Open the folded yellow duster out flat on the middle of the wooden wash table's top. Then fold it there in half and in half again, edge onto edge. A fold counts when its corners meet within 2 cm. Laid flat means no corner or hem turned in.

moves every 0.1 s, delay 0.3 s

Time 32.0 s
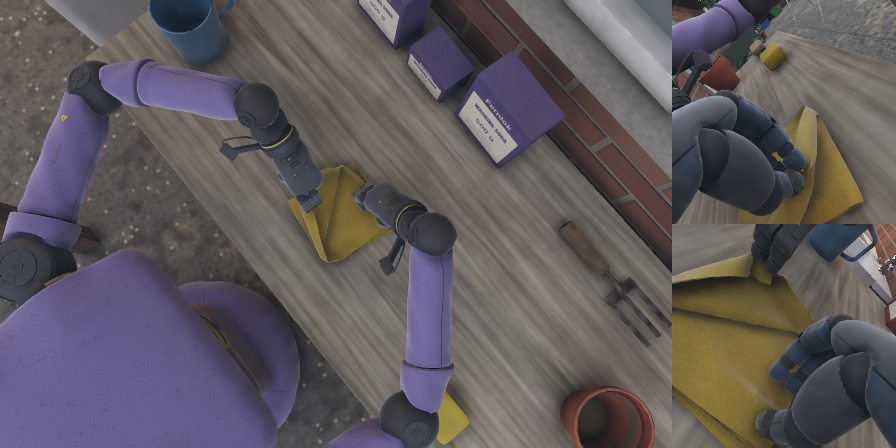C583 R515752288501600499440501580032t517517606i526564606m507564606e524719199 L482744295511598486440518578000t517467605i526454606m507454606e396719335

R500504499
R499502499
hold
hold
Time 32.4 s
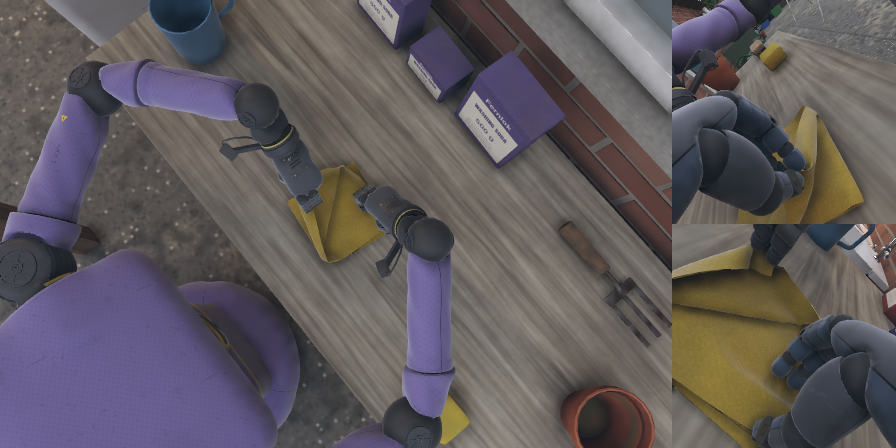C583 R515754288501600499442502582040t516513606i526568606m507568606e525720198 L482744295511598486440518578000t517467605i526454606m507454606e396719335

Rt500505500i500497500m500497500
R499499499499500500500t500507500i500495500m500495500
hold
Rt500505500i500495500m500495500
R500499498500500499500t500504500i500495500m500495500
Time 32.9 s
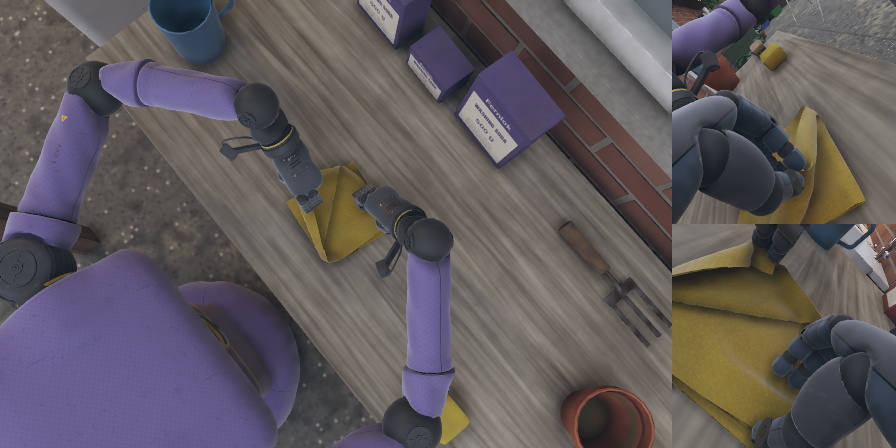C583 R515754288501600498442502582036t517515606i526567606m507567606e525720199 L482744295511598486440518578000t517467605i526454606m507454606e396719335

Rt500504500i500495500m500495500
Rt500504500i500495500m500495500
Rt500505500i500495500m500495500
Ri500495500m500495500
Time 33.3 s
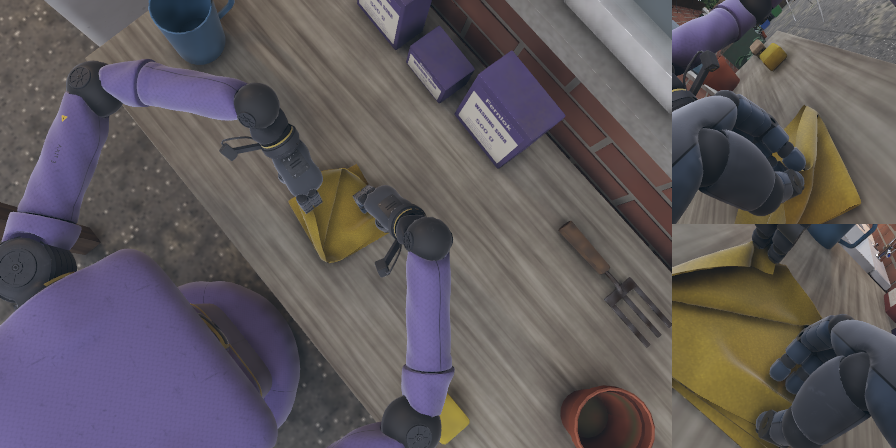C583 R515754288502600498442503582025t517520606i526561606m507561606e525720199 L482744295511598486440518578000t517467605i526454606m507454606e396719335

Rt500504500i500495500m500495500
R499499499t500505500i500495500m500495500
R499499499499500500500t500505500i500495500m500495500
Rt500506500i500495500m500495500
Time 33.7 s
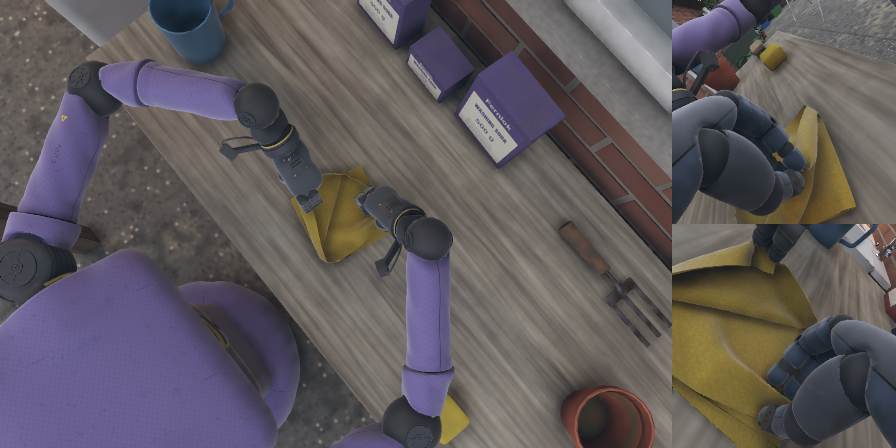C583 R515754288502600498442503582014t517525606i526555606m507555606e525720199 L482744295511598486440518578000t517467605i526454606m507454606e396719335

Rt500506499i500495500m500495500
Rt500506499i500495500m500495500
Rt500506500i500495500m500495500
Rt500505500i500495500m500495500
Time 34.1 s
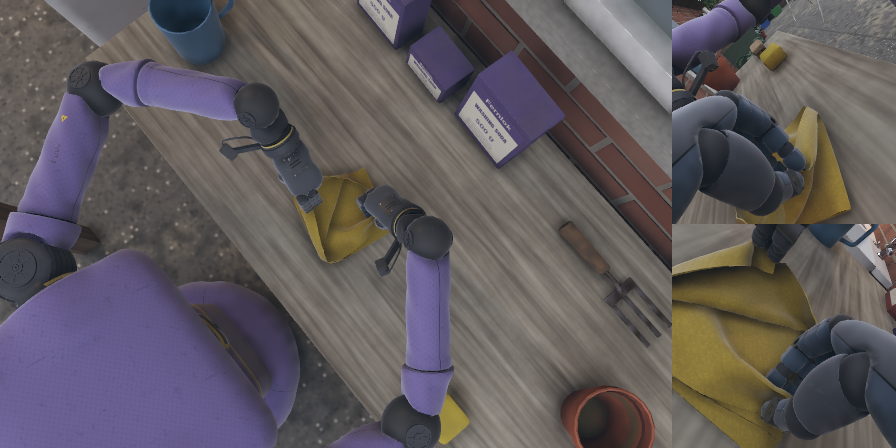C583 R515754288502600497442503582004t517530606i526550606m507550606e524720199 L482744295511598486440518578000t517467605i526454606m507454606e396719335

Ri500494500m500494500
Rt500502499i500493499m500493499
Rt500506498i500496498m500497498
Rt501512497i500494497m500496498
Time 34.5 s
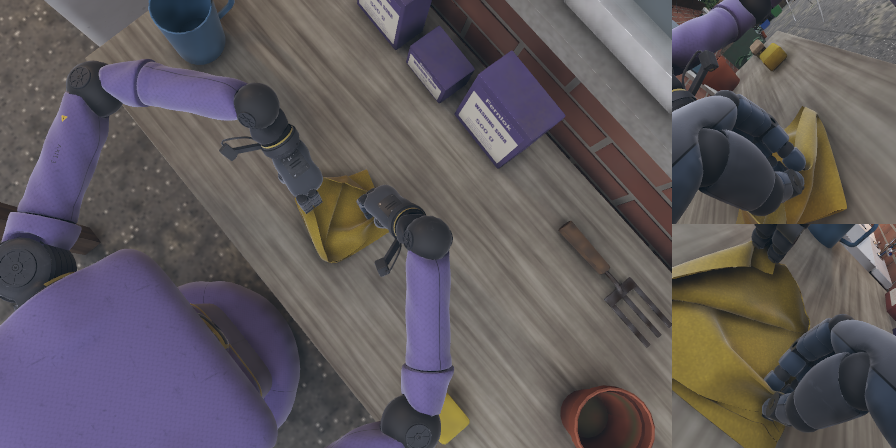C583 R515753288502600497442503582000t517531607i526547608m507547608e524720199 L482744295511598486440518578000t517467605i526454606m507454606e396719335

Rt501515496i500493496m500496497
R499496499
R496490500
R494484501e497490504
R494482501
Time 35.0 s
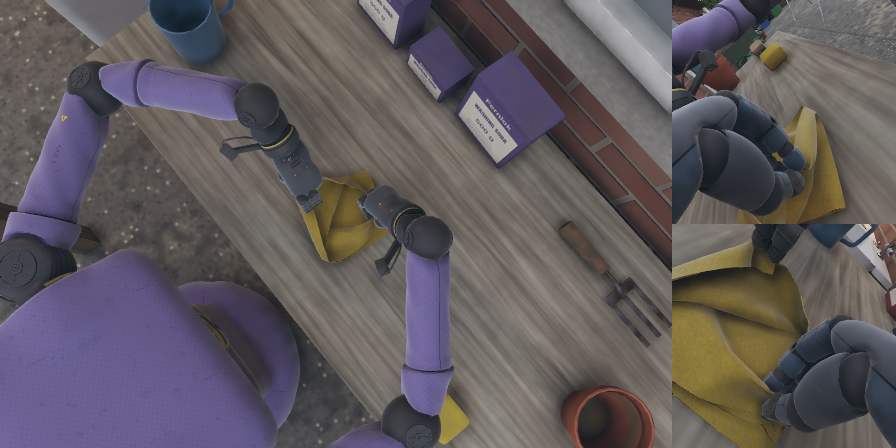C583 R515753288502600497442503582000t517531607i526546608m507546608e524720199 L482744295511598486440518578000t517467605i526454606m507454606e396719335

R495486500
R497493499
R499497499
hold
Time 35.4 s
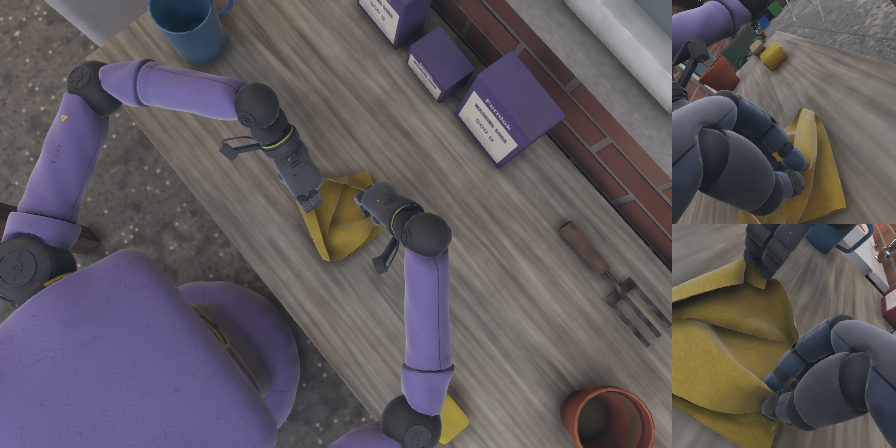C583 R513748288502600497442503582000t517532607i526546608m507546608e524716200 L482744295511598486441518578000t517467605i526454606m507454606e396719335

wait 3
Rt500510497i500495497m500497498
Rt500503498i500501498m500502499
Rt500496499i500506499m500507499
Rt500494499i500507499m500507499
Rt500493499i500507499m500507499
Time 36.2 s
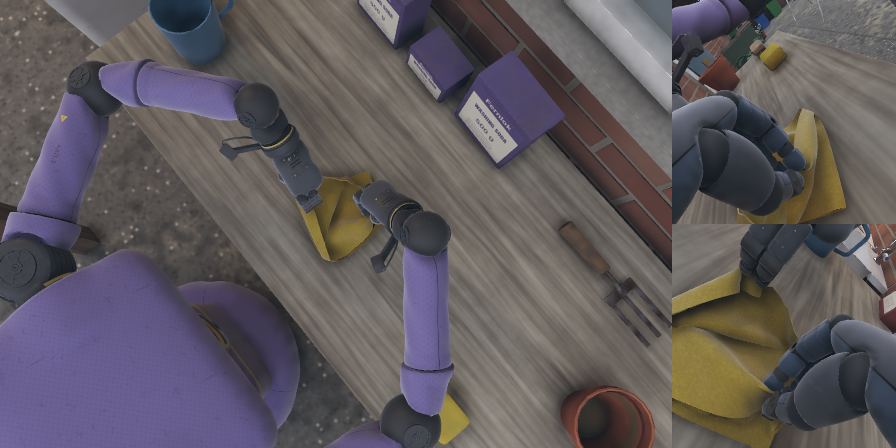C583 R513747288502600497442503582000t517532607i526547607m507547607e524716200 L482744295511598486440518578000t517467605i526454606m507454606e396719335

Rt500496500i500503500m500503500
hold
hold
hold
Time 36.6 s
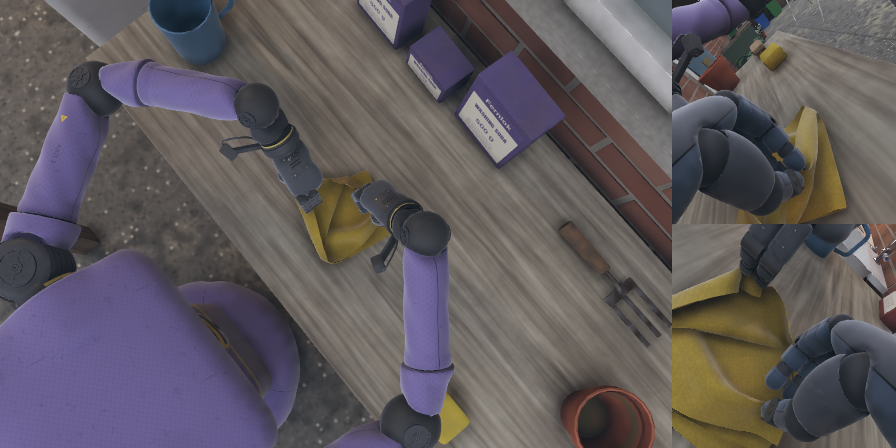C583 R513747288502600497442503582012t517527605i526554606m507554606e524716200 L482744295511598486440518578000t517467605i526454606m507454606e396719335

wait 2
R500499497t500502500i500499500m500499500
R504499491502498501500t500503500
R508500485503496502500t500506499i500497499m500498500
R510501483503495502500t500506500i500495500m500495500
R508501484503495502500
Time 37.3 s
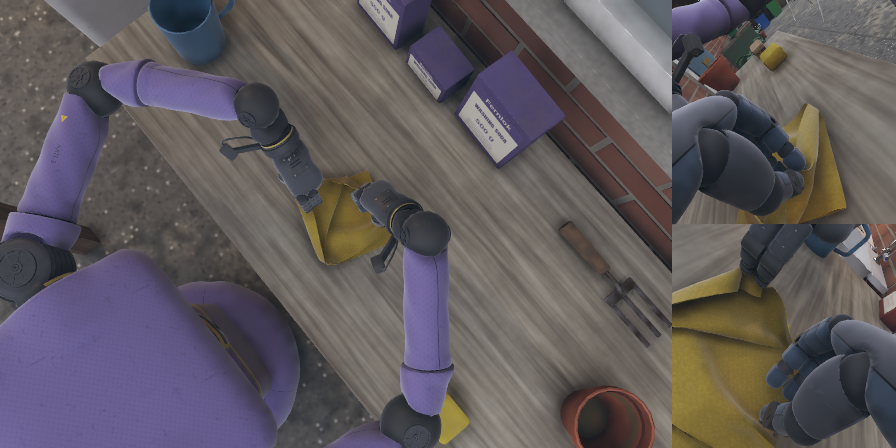C583 R513747288502600497442503581012t517526606i526554607m507554607e525716199 L482744295511598486440518578000t517467605i526454606m507454606e396719335

R507502487502496502500t500504500i500496500m500496500
R506503489502497501500t500505500i500495500m500495500
R504505491502498501500i500495500m500495500
R503506492t500503499i500498499m500499500
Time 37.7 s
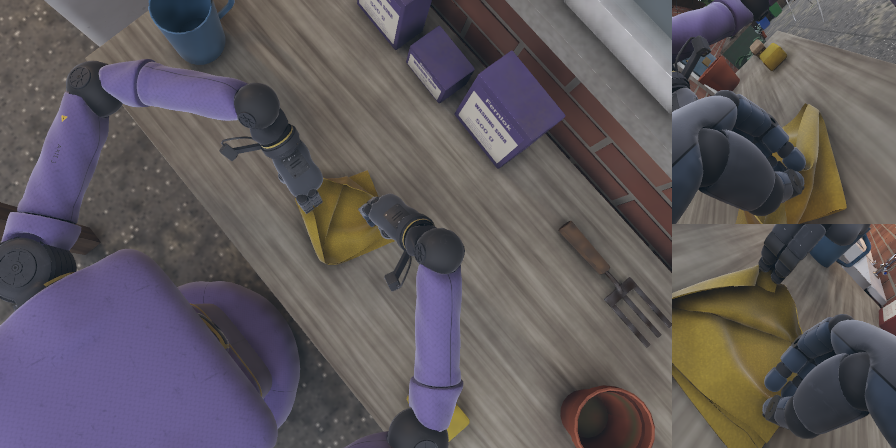C583 R517748281498600502436497577002t517532606i526549606m507549606e528720193 L482744295511598486440518578000t517467605i526454606m507454606e396719335

R502503496500499501500t500505498i500497498m500499499
R500500498t500506498i500497498m500498499
R499499499t500504499i500497499m500499500
Rm500499500
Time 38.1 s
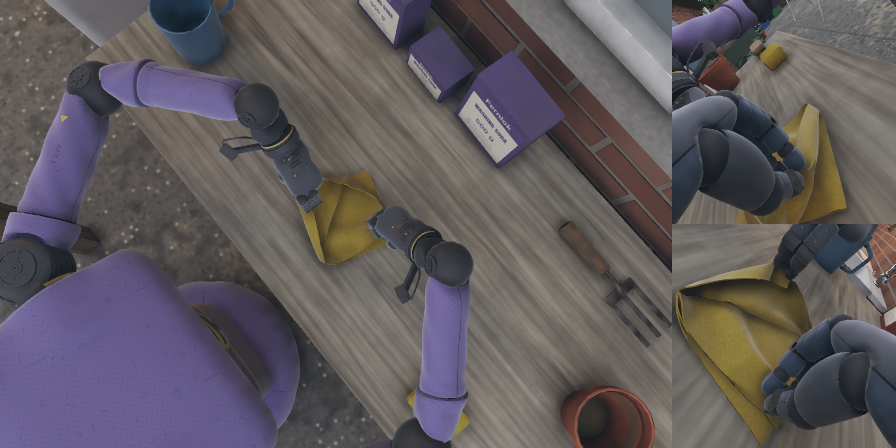C583 R519750278497600504434495575000t517536605i526546606m507546606e529722190 L482744295511598486440518578000t517467605i526454606m507454606e396719335

R500499499501500501500
R500502498505500504500i500498499
R502505496509501508500
R502506496509500508500e502517488
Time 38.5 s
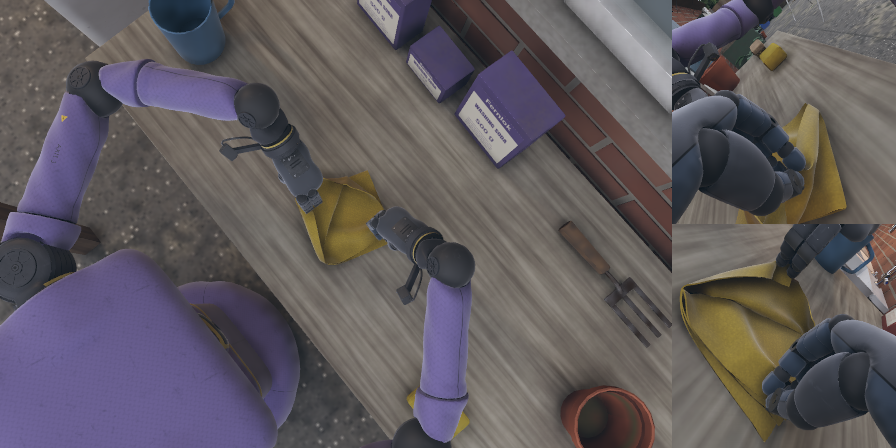C583 R519751278496600504434495575000t517537605i526546606m507546606e529722190 L482744295511598486440518578000t517467605i526454606m507454606e396719335

R501506497507500506500e501512492
R499506498505500504500
R499505498
R499503499t500504499i500497499
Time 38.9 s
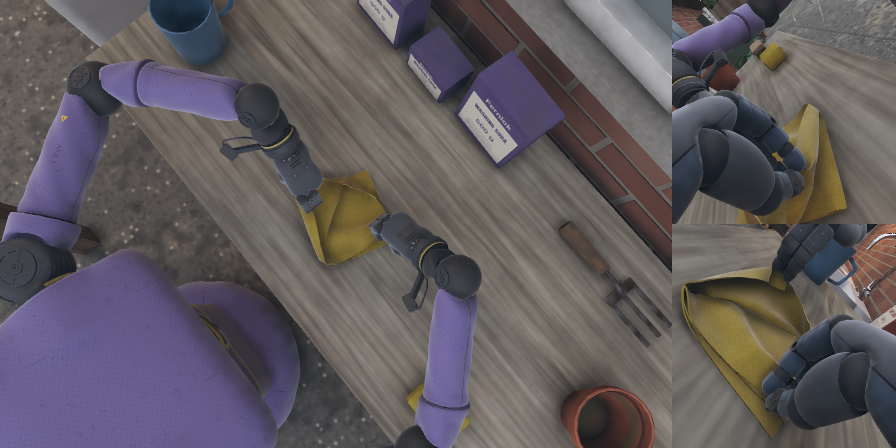C583 R520753278487598515435480574000t517537605i526546606m507546606e530729185 L482744295511598486440518578000t517467605i526454606m507454606e396719335

hold
hold
hold
R498503500494500495500t501507498i500494498m500497499
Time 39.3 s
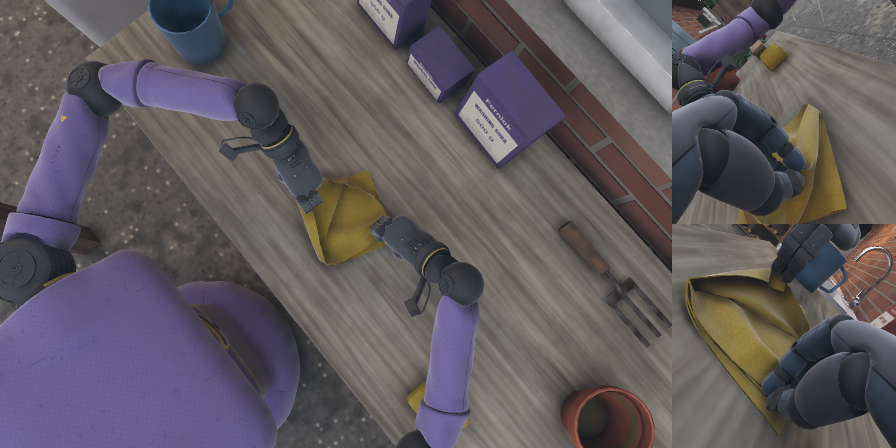C583 R520754277484597519436475573000t517538605i526546606m507546606e530730184 L482744295511598486440518578000t517467605i526454606m507454606e396719335

R497502501489500491500t501508497i500494497
R497502501491500492500t501503498i500496498m500499499
R497502501495500495500t500497500i500502500m500503500
R497502501497500497500t500489500i500509500m500509500
R497502502497500498500t500491501i500507501m500507501
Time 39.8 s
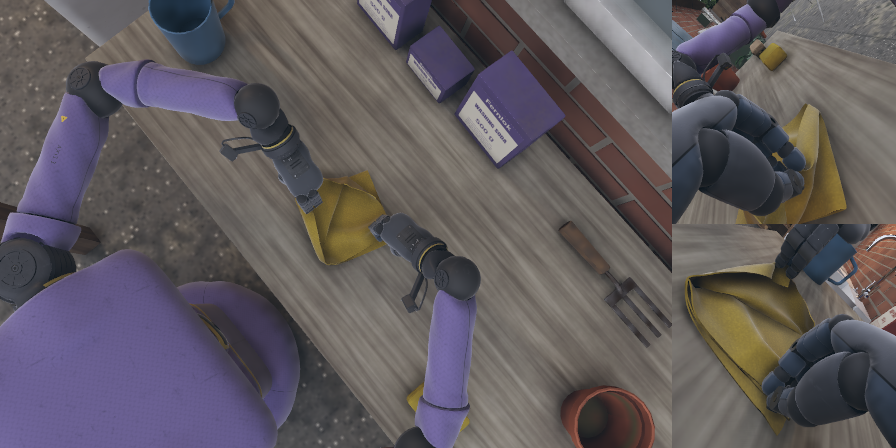C583 R520754278492599510435487575000t517538605i526545606m507545606e529726187 L482744295511598486440518578000t517467605i526454606m507454606e396719335

R496502502t500484500i500513501m500513501
R496501502498500499500
R497501501498500498500t500482500i500514500m500514500
R497501501t500485500i500512500m500512500
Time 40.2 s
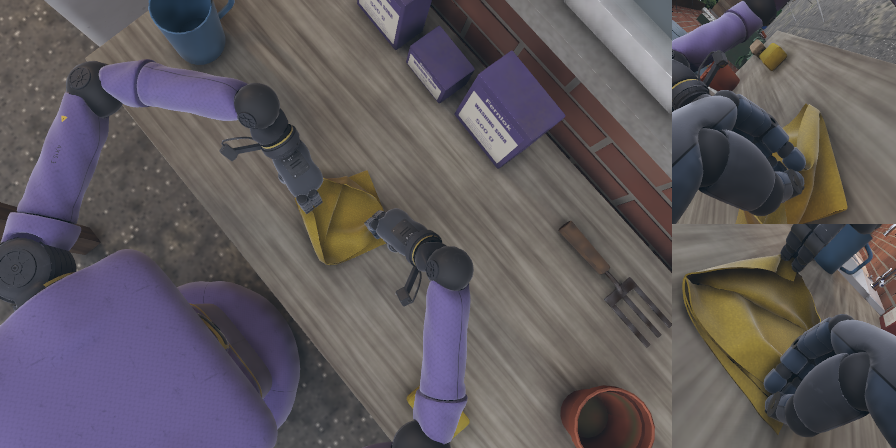C583 R519754279495600506434492575003t517532605i526550606m507550606e529724189 L482744295511598486441518578000t517467605i526454606m507454606e396719335

R497501501t500485500i500512500m500512500
R497501501498500499500t500487500i500509500m500509500
R497501501i500501500
R497501501t500503501m500501500
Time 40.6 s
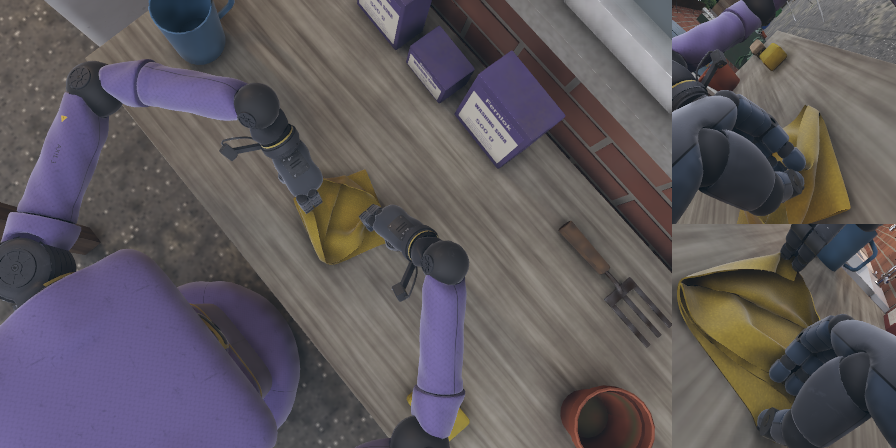C583 R518754280497600505434494575032t517518604i526565606m507565606e528724191 L482744295511598486440518578000t517467605i526454606m507454606e396719335

Rt501511500i500494500m500496500
Rt501517499i500491499m500495500
hold
hold
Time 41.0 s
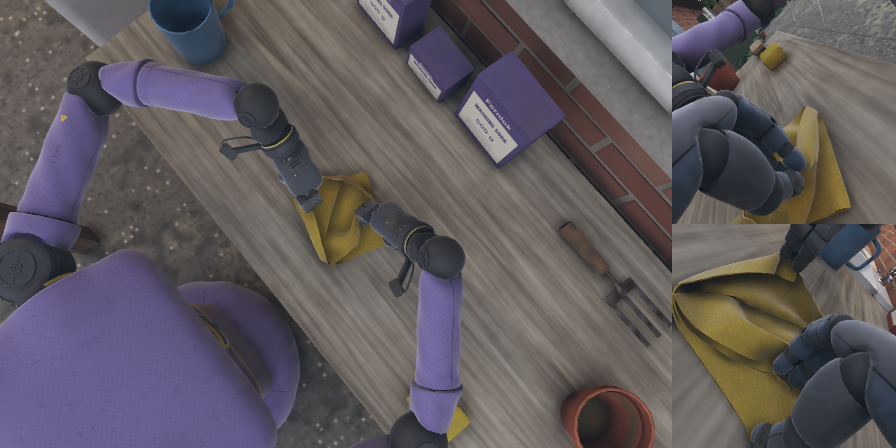C583 R517754281497600503434496575043t517511605i526569606m507569606e528723192 L482744295511598486440518578000t517467605i526454606m507454606e396719335

Rt500505499i500495499m500498500
Rt500502500i500496500
Rt500499501i500497500
Ri500499500m500500501
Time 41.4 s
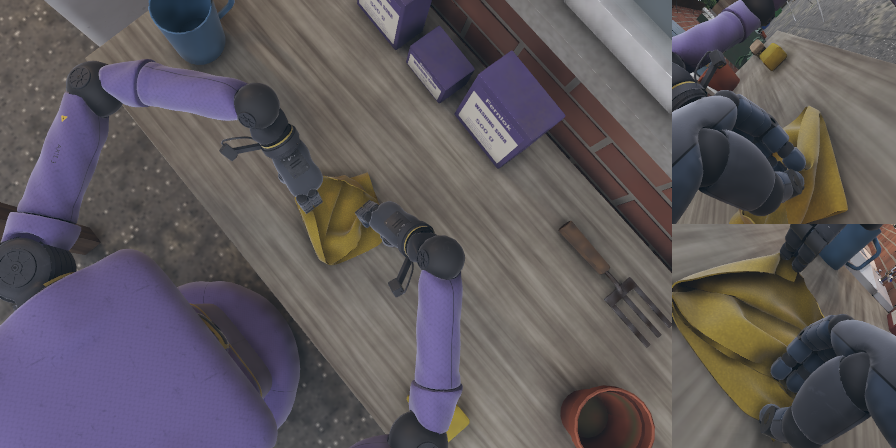C583 R517754281497600503434496575022t518526604i526563606m507563606e528724192 L482744295511598486440518578000t517467605i526454606m507454606e396719335

Rt500498501
Rt500498501
Ri500499500
R499501500499500499500t500503499i500496499m500498500
Rt500505499i500495499
R498501501499500499500i500495499m500498500
R497501501m500499500
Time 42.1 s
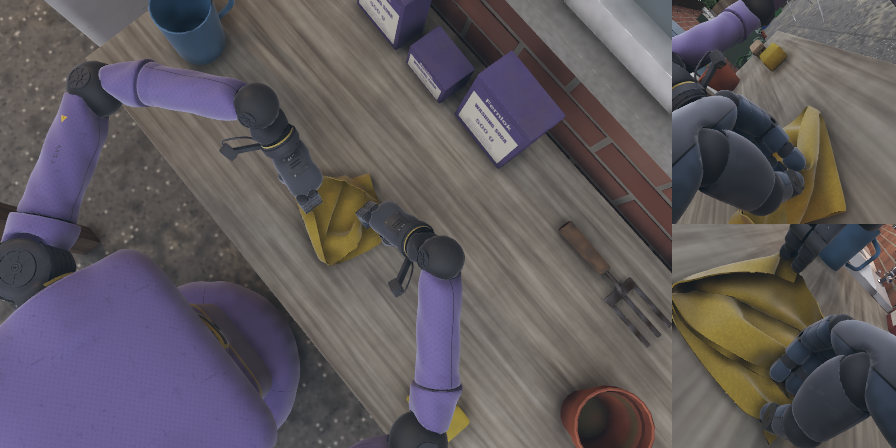C583 R516754281497600503434496575020t517526605i526561606m507561606e527723193 L482744295511598486440518578000t517467605i526454606m507454606e396719335

R497500501t500502500i500496500m500499501
R498500501t500502500
R497500501t500503500i500497500m500500501
R497500501500500500500t500503499i500497499m500500501
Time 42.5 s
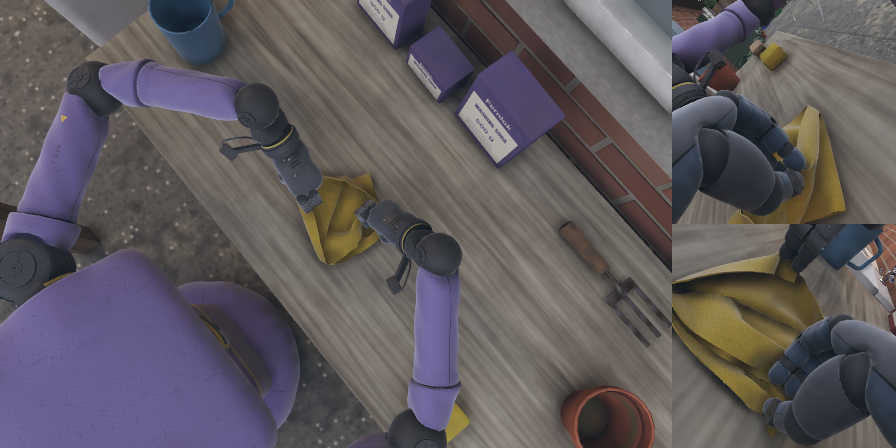C583 R516754282498600503434497575011t518530604i526557605m507557605e527723193 L482744295511598486440518578000t517467605i526454606m507454606e396719335

R497501501t500503499i500497499m500499500
R498501501500500501500t500503499i500497499
R498500501501500501500
hold
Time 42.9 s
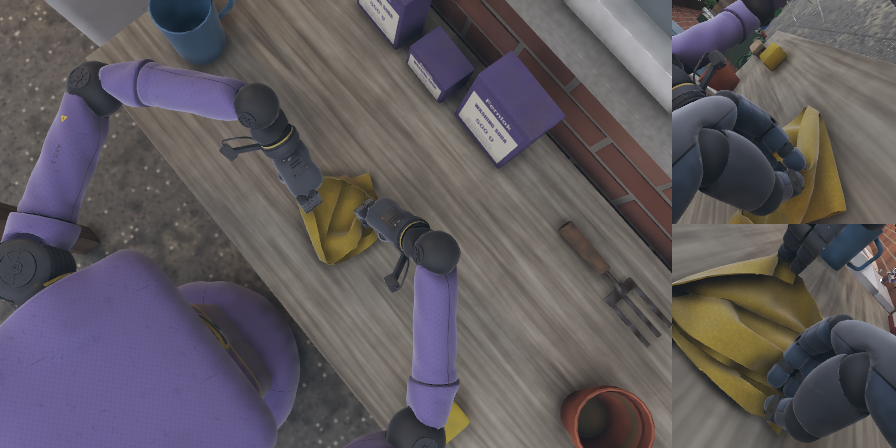C583 R515754283498600503434496575005t518533603i526554605m507554605e527723194 L482744295511598486440518578000t517467605i526454606m507454606e396719335

hold
Rm500501501
Ri500498500
Rt500501500
hold
R499500499t500502500m500501501
Ri500498500
hold
R500500498500500501500t500498500i500499500
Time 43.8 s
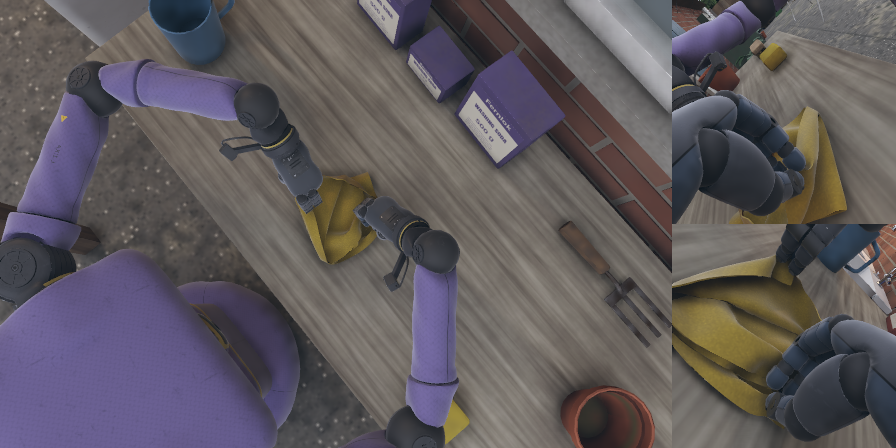C583 R515754284497600504434495575001t518536603i526552605m507552605e527724194 L482744295511598486440518578000t517467605i526454606m507454606e396719335

Rt499491502i500504501m500505501
R501500497t499486502i500507501m500507501
R502500496t499487502i500508502m500508502
R502501495499500499500t500487501i500507501m500509501
R502501496t500488501i500505501m500508501
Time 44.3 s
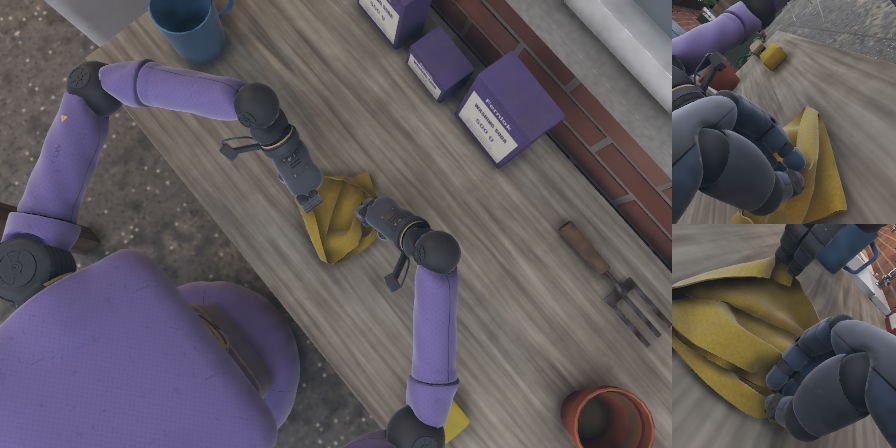C583 R515754283496600505434494575009t517530605i526555605m507554605e527724194 L482744295511598486440518578000t517467605i526454606m507454606e396719335

R502501496t500487500i500505500m500509500
R502501496t500488500i500504500m500509500
R502501496499500499500t500489500i500503500m500508500
R501501496m500507500
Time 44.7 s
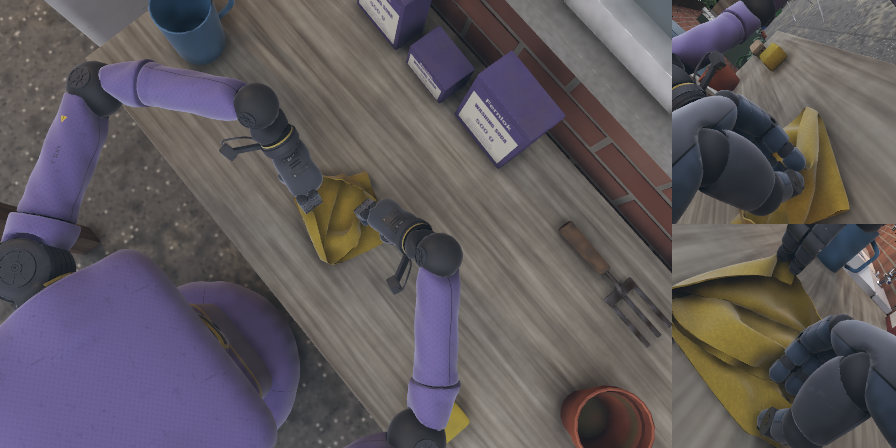C583 R516754282497600504434495575029t517518605i526563607m507563607e527724193 L482744295511598486440518578000t517467605i526454606m507454606e396719335

R501501497m500505500
Rt500499500m500503500
Rt500508500i500495499m500498500
R500501498t501513499i500492498m500496499
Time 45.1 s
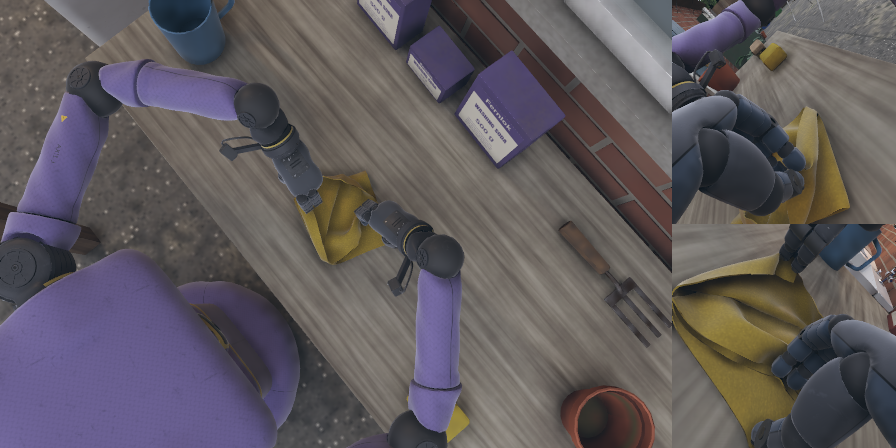C583 R517754281497600503434496575041t517511605i526567606m507567606e527724193 L482744295511598486440518578000t517467605i526454606m507454606e396719335

Rt501515498i500491498m500495499
Rt501512498i500492498m500496499
Rt500506499i500495499m500498500
Rt500500501i500497501
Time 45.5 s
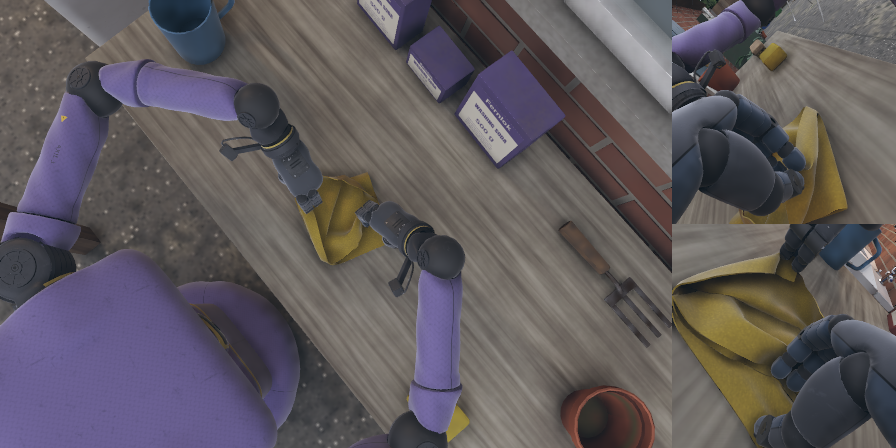C583 R517754281497600503434496575027t517521605i526563605m507563605e528724192 L482744295511598486441518578000t517467605i526454606m507454606e396719335

Rt499497501i500499501m500501501
Rm500501501
R500501499499500499500t500497501m500500501
R500501499497500498500e498494505
R500501499497500498500t500498501
hold
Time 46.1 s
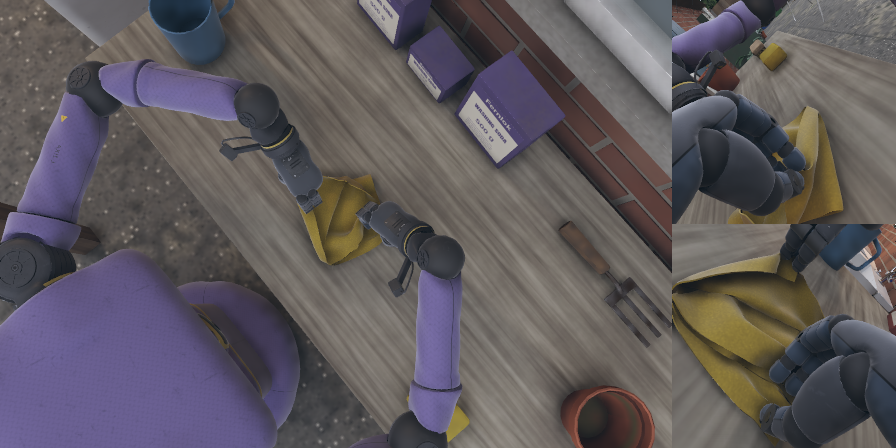C583 R517754281497600503434496575020t517524604i526560606m507560606e527724193 L482744295511598486441518578000t517467605i526454606m507454606e396719335

Rt500499500
R500502498499500499500t500501501i500498501m500498501
Rt500503499i500499500m500500501
Rt500508499i500496499m500498500
R500502499499500499500t501513497i500492498m500496499
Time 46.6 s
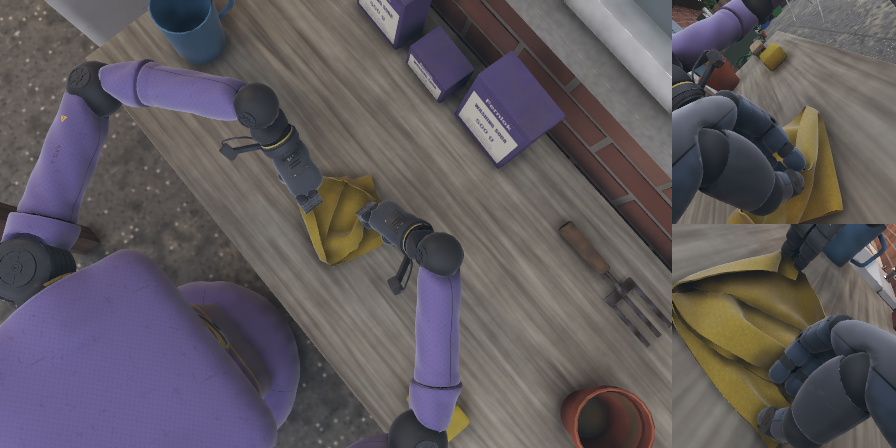C583 R517754281499600501434499575022t517522606i526559606m507559606e527722193 L482744295511598486440518578000t517467605i526454606m507454606e396719335

R500502499498500499500
Ri500493498m500497500
R500501498499501499500t500502499i500496499
Rt499498501i500498500
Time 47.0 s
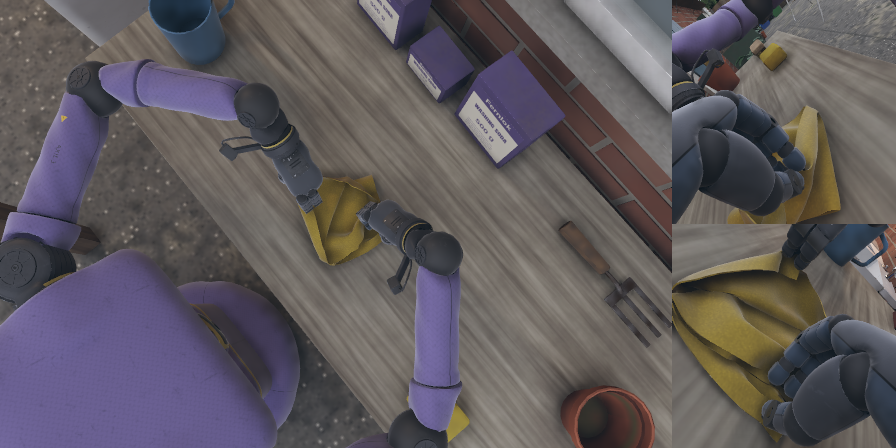C583 R517754281500600500434500575007t518533604i526555605m507555605e527721194 L482744295511598486440518578000t517467605i526454606m507454606e396719335

R500501498499500499500t499496501i500500501
Rt499496502m500502501
Rt499496501i500501501
Rm500502501
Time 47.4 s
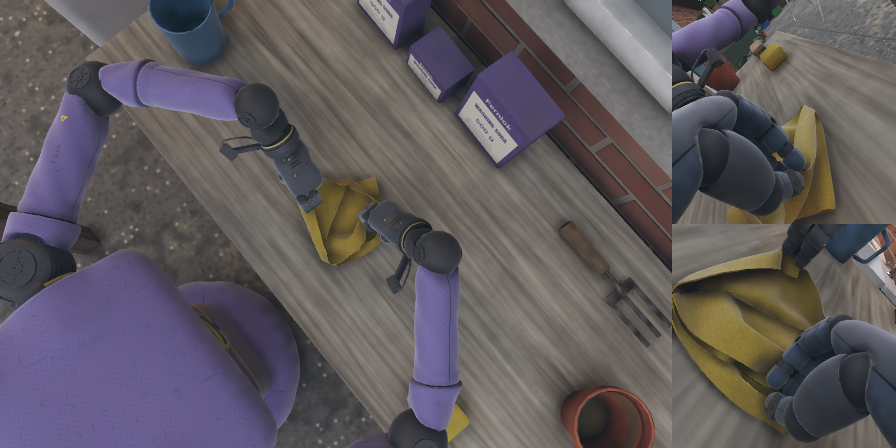C583 R517754281501600499434501575005t518533604i526553605m507553605e527721194 L482744295511598486441518578000t517467605i526454606m507454606e396719335

Rt500498501
hold
Ri500501501
R499501499500500500500t500498500i500502501m500503501
R498501500501500501500t500495500i500504501m500504501
R497501501t500490500i500508501m500508501
R497501501501500501500t500493500i500506501m500506501
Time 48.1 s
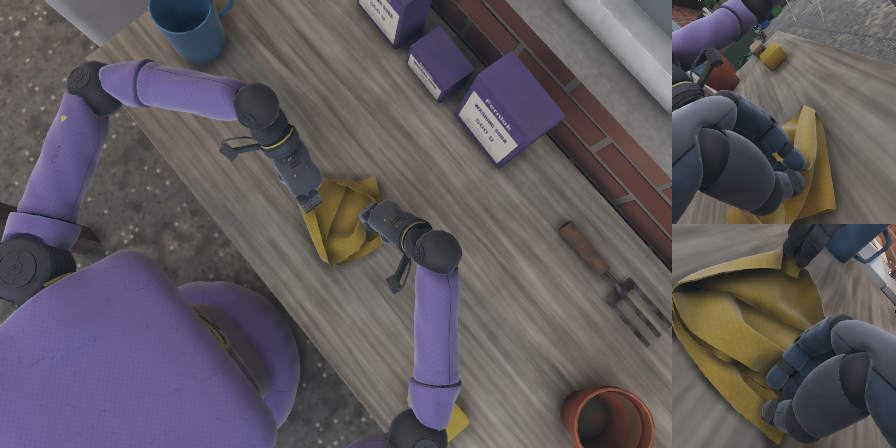C583 R517754281501600499434501575009t517529605i526554605m507554605e527721194 L482744295511598486440518578000t517467605i526454606m507454606e396719335

R497500501t500491500i500511501m500511501
R497500501500500501500t500495500
R497500502t500491500i500512500m500513500
R497500501501500500500t500496500i500505500m500509500
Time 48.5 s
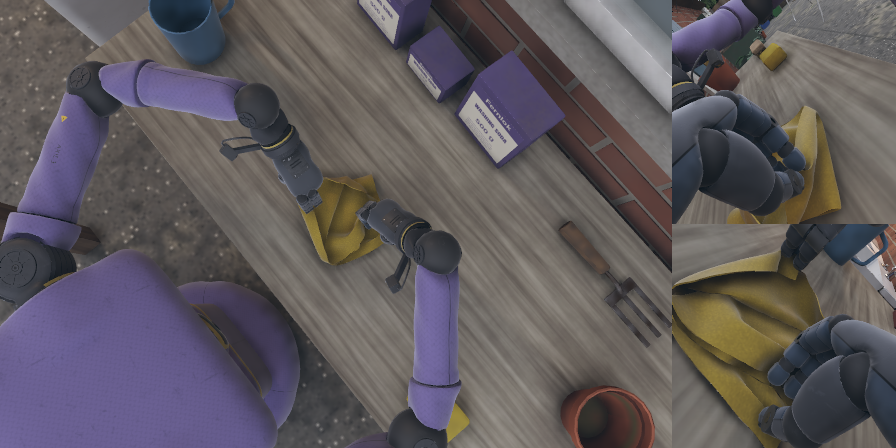C583 R516754282500600501434499575021t517521605i526558606m507558606e527722194 L482744295511598486440518578000t517467605i526454606m507454606e396719335

R497500501501500500500t500494500i500504500m500511500
R497500501t500495500i500502500m500510500
R497500501t500494501i500503501m500511500
R497500501t500493500i500502500m500511499
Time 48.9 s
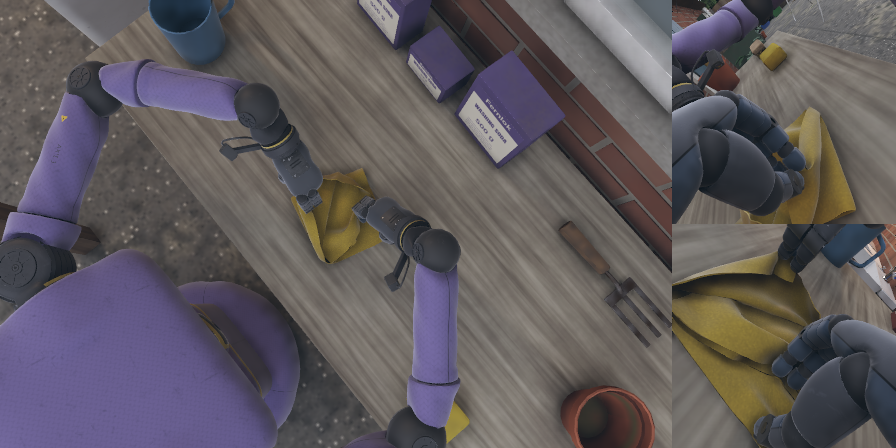C583 R515754283499600502434498575039t517514605i526569606m507569606e527722194 L482744295511598486440518578000t517467605i526454606m507454606e396719335

R497500501500500501500t501492500i500502500m500510499
R497500501t501490499i500502500m500511499
R498500501t501491499
R498500501t501490499i500501500m500506500
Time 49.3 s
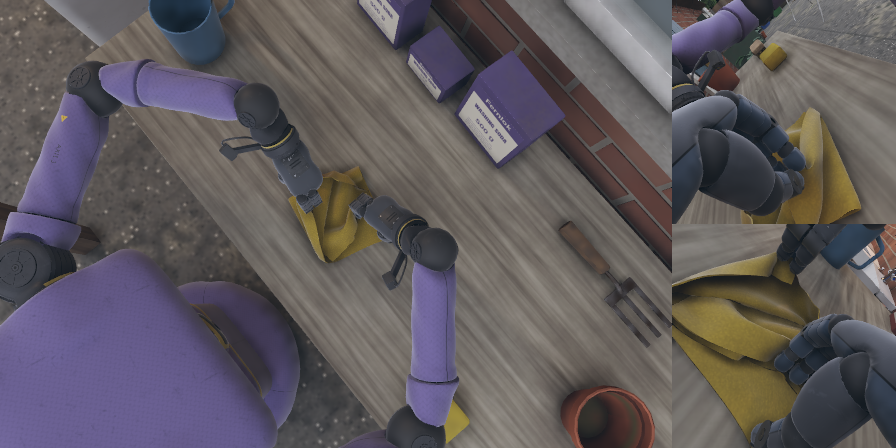C583 R514754284498600502434497575053t516508606i526576606m507576606e526722195 L482744295511598486440518578000t517467605i526454606m507454606e396719335

R498499501501500500500t501492500m500503501
R498499501t501491499i500502500m500505500
R497499501
R497499501t500494499i500503500m500507500
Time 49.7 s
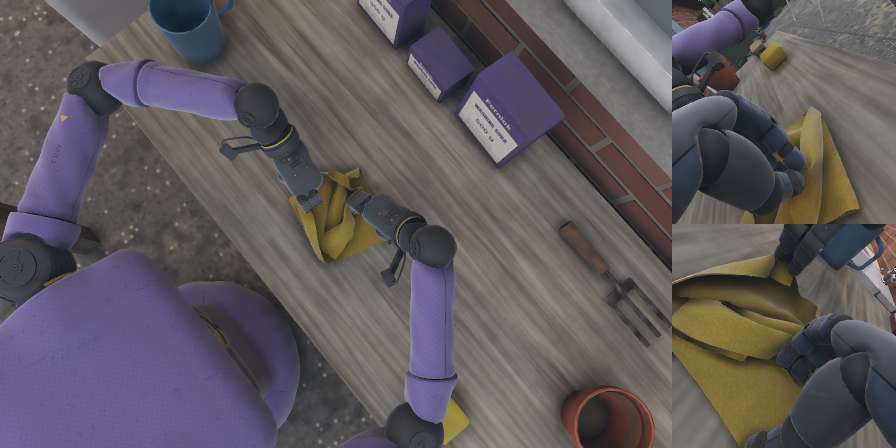C583 R514754285498600502434497575065t517499605i526580606m507580606e526722196 L482744295511598486440518578000t517467605i526454606m507454606e396719335

R497499501m500506500
R497499501t499496500i500503501m500508500
R497499501i500502500m500507500
R498499501t499499500
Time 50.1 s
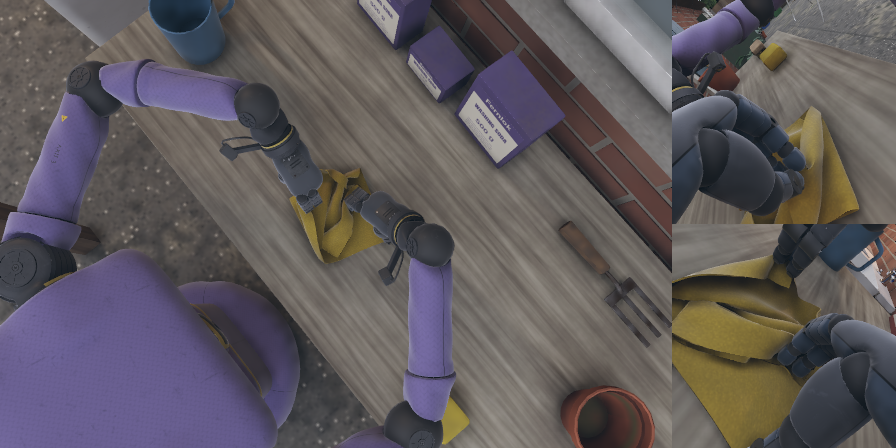C583 R513754286498600503434496575077t518492604i526584606m507584606e526723197 L482744295511598486441518578000t517467605i526454606m507454606e396719335

Rt500501500
Rt500503501
R499498499t500503501
Rt500503501m500501500
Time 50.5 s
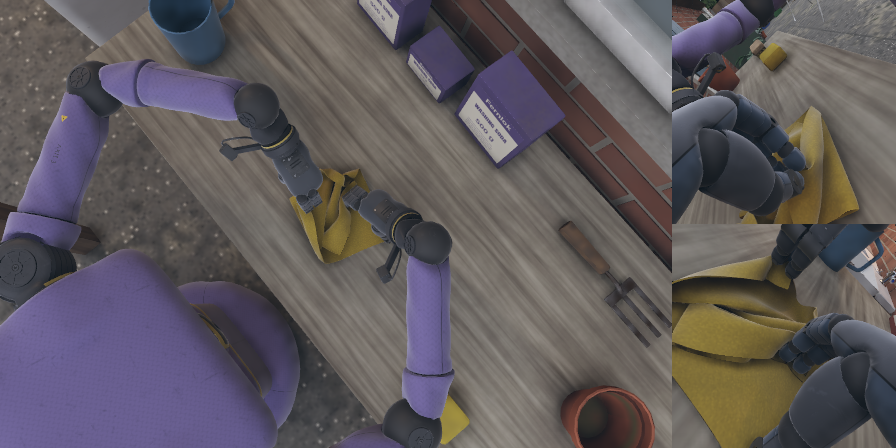C583 R512755287498600503434496575083t517489604i526589606m507589606e525723198 L482744295511598486441518578000t517467605i526454606m507454606e396719335

Rt500504501m500499500
Rm500498500
R499497499
R498492499t500502500
R498490499499500499500t500502500i500499500m500499500
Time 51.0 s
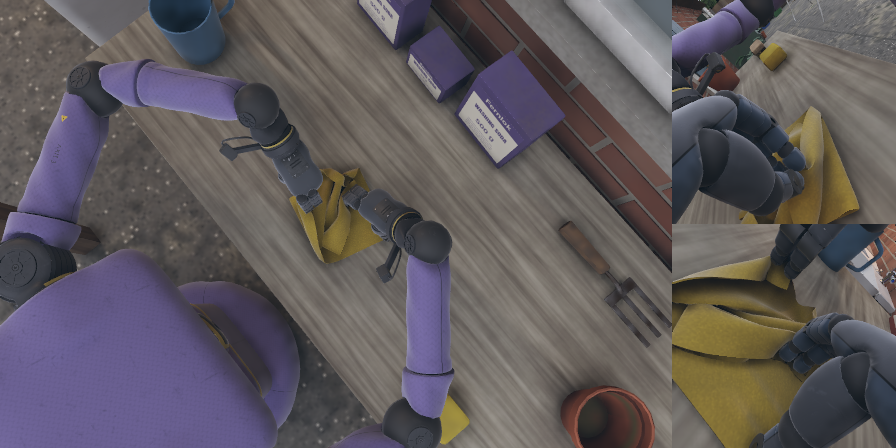C583 R512754287498600503434496575079t517493605i526587606m507587606e525722198 L482744295511598486440518578000t517467605i526454606m507454606e396719335

R499492499499499499500t499500500
R500495498500498500500t500503500i500498500m500498500
R502497497500497500500t500508502i500494501m500497501
R503497495500496500500t500506500i500494500m500494500
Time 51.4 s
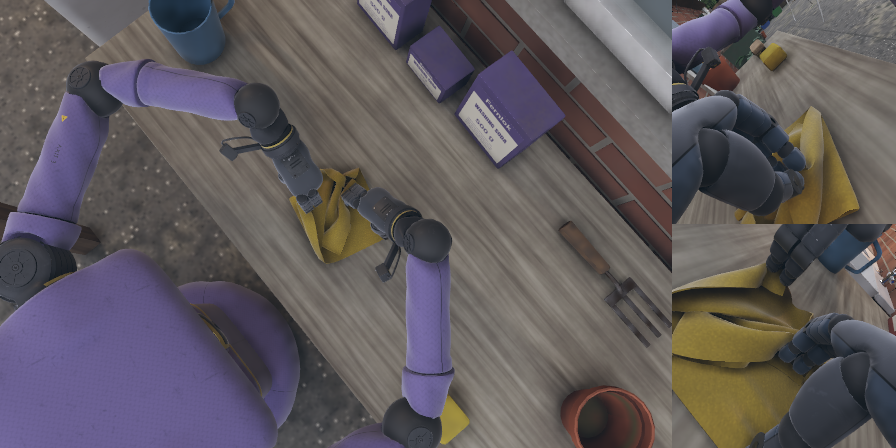C583 R512752287499600502434498575076t517495605i526587606m507587606e525721198 L482744295511598486440518578000t517467605i526454606m507454606e396719335

R503497495500495500500i500495500m500495500
R503498494500495500500i500496500m500496500
R502498494500494500500t500503500i500495500m500495500
R503498494500494500500t500505500i500495500m500495500
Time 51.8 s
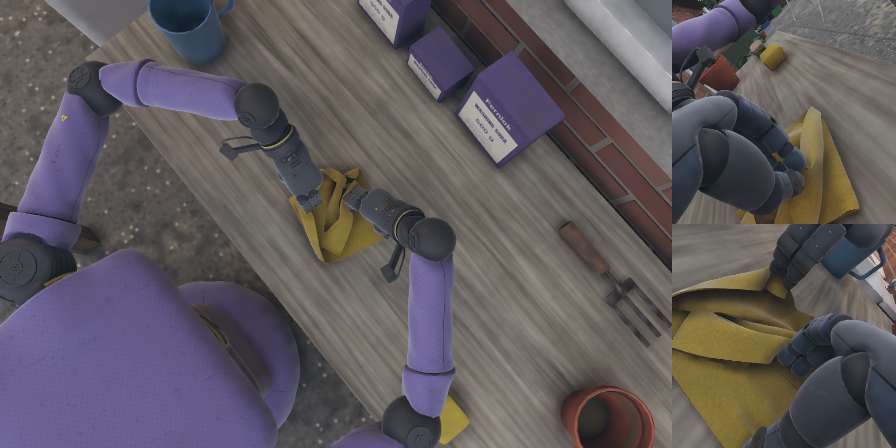C583 R513751285498600502429498570064t517501606i526581606m507581606e525721199 L482744295511598486440518578000t517467605i526454606m507454606e396719335

R503499495500495500500i500495500m500495500
R502499496500496500500t500504500i500495500m500495500
R501500496500496500500t500504500i500495500m500495500
R501501497500495499500t500504500i500495500m500495500
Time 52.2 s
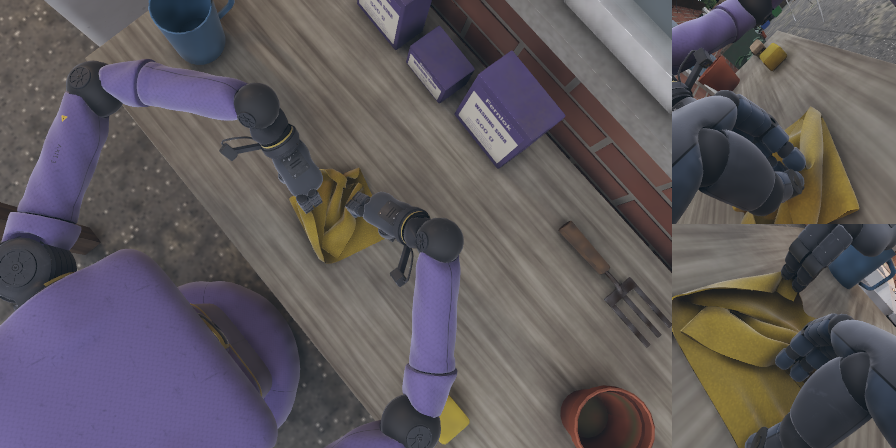C583 R514751284498600502424498565056t517505606i526576607m507576607e524721199 L482744295511598486440518578000t517467605i526454606m507454606e396719335

R502502497500495499500t500504500
R501501497500497500500t500501500m500499500
R500500498t500506500i500495500m500497500
Rt500501500i500498500m500499500
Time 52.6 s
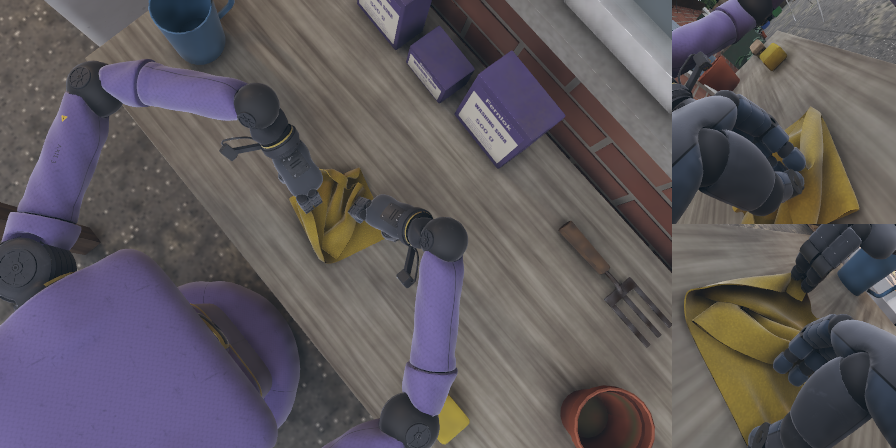C583 R515751283499600501420498559046t517509606i526570607m507570607e524721200 L482744295511598486440518578000t517467605i526454606m507454606e396719335

Rt500507499i500494499m500497499
Rt500499500i500501500m500501500
R499500499
R499503500
